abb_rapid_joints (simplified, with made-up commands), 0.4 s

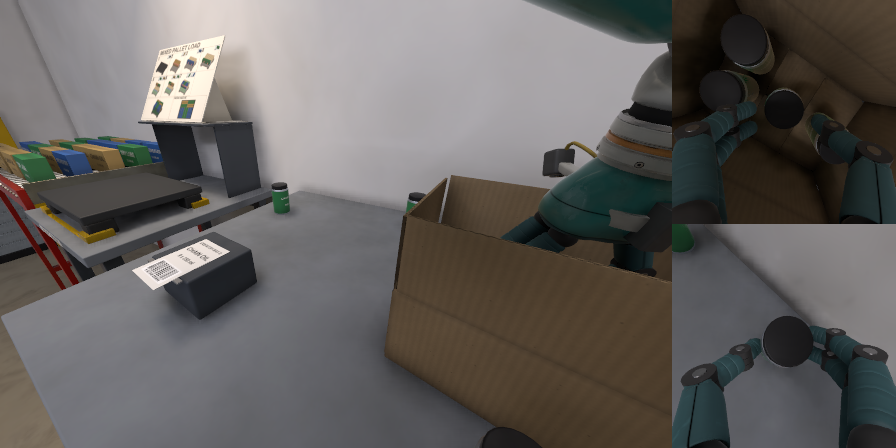R joints 83 83 -111 74 102 -17 82, 579 -565 879, 61 -7 -79, 21 -94 25, 43, tips 0 -31 145, 12 31 146, -12 29 146. L joints 105 -5 -88 64 -95 74 -6, 397 -223 896, 22 -3 -98, -14 -99 0, 57, tips 0 38 146, 12 -36 147, -12 -36 146. Torso joints 485. Base. Head 0 26. Camera 201 -1 1072, 90 0 -44, 0 -100 0
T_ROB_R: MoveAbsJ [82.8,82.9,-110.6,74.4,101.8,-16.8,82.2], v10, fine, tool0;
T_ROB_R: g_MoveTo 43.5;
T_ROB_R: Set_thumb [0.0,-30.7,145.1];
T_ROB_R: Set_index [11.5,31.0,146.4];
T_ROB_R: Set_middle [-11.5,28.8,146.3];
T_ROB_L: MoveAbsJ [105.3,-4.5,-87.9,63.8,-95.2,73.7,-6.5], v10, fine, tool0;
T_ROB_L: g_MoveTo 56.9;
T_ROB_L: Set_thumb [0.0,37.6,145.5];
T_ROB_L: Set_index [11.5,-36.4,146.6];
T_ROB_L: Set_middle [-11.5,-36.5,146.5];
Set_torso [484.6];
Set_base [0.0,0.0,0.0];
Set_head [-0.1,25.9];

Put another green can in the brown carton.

T_ROB_R: MoveAbsJ [88.2,92.1,-106.3,90.2,99.7,-14.7,70.5], v300, fine, tool0;
T_ROB_R: g_MoveTo 28.6;
T_ROB_R: Set_thumb [0.0,-13.8,140.7];
T_ROB_R: Set_index [11.5,16.2,143.3];
T_ROB_R: Set_middle [-11.5,17.9,144.1];
T_ROB_L: MoveAbsJ [112.6,-0.5,-81.4,65.9,-89.7,80.4,-8.2], v300, fine, tool0;
T_ROB_L: g_MoveTo 57.6;
T_ROB_L: Set_thumb [0.0,37.9,145.6];
T_ROB_L: Set_index [11.5,-36.6,146.6];
T_ROB_L: Set_middle [-11.5,-36.6,146.5];
Set_base [-0.1,0.1,0.0];
